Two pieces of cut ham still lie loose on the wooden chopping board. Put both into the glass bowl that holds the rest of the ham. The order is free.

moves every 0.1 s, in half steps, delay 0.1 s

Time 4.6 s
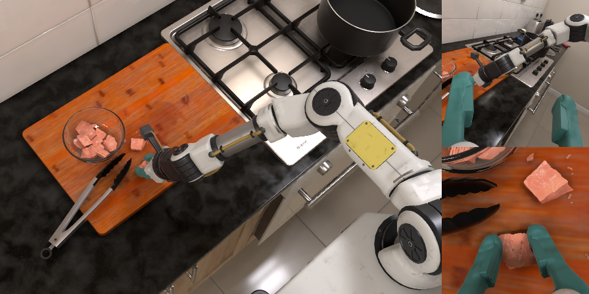C563 R481775371448580530551501586023e570686362 L473694278537507593593491464072e491621219

hold
hold
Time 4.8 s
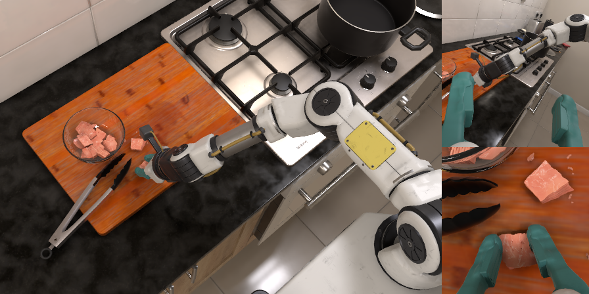C563 R481775371449580531552500586022e570686362 L473694278537506593593491464072e491621219

R504482501501500501500
R504460501
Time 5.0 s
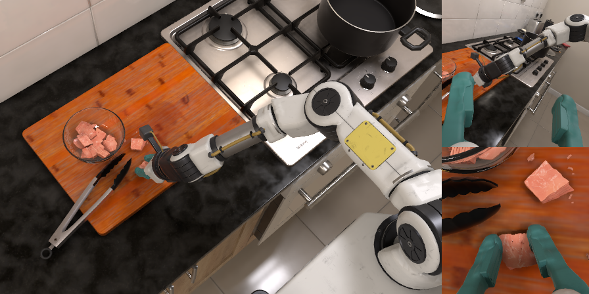C563 R481774371448580531551500586022e570686362 L473694278537507593593491464072e491621219

R499430504504500504500
R487412507504500507500
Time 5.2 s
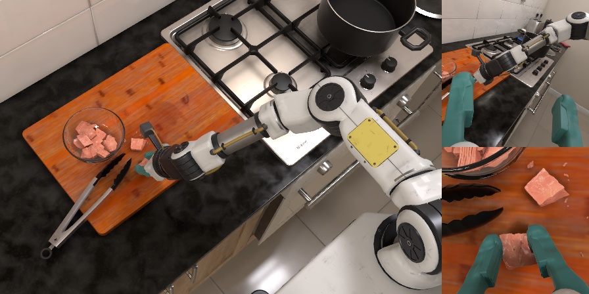C563 R480766372447578532552500586022e572682364 L473694278537506593593491464072e491621219

R458418520507500510500
R428438533507500513500
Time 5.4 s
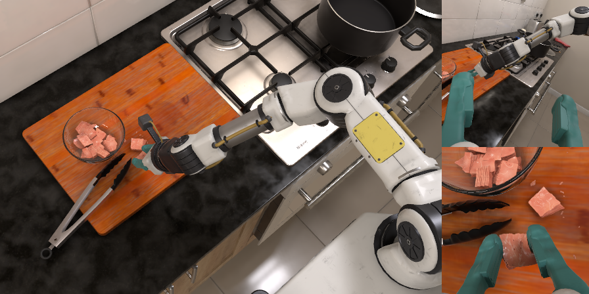C563 R477759373445577533552500586022e572677364 L473694277537506593593491464072e491621219

R405470542507500513500
R405496542507500513500
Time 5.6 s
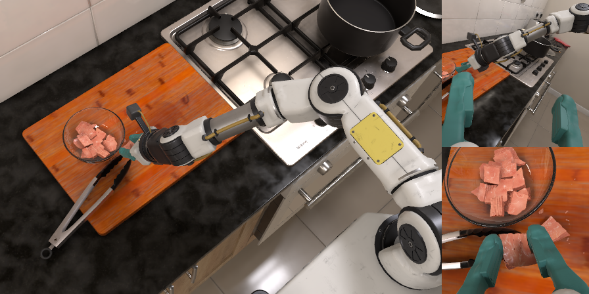C563 R465756379441573535552500586022e566678361 L473694278537507593593491464072e491621219

R424510534507500510500
R451514524504500507500
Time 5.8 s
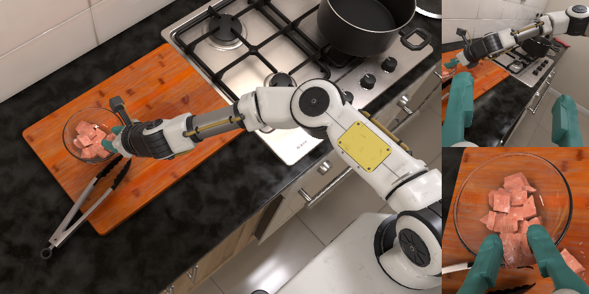C563 R459757381440571537552500586022e559682356 L473694278537507593593491464072e491621219

R476508513
hold
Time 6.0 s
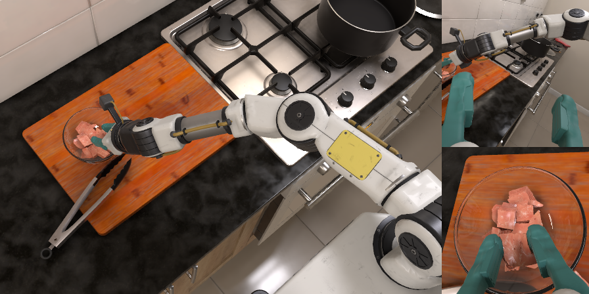C563 R455759383439570537551500586022e556684353 L473694278537507593593491464072e491621219

hold
R503498500501500501500
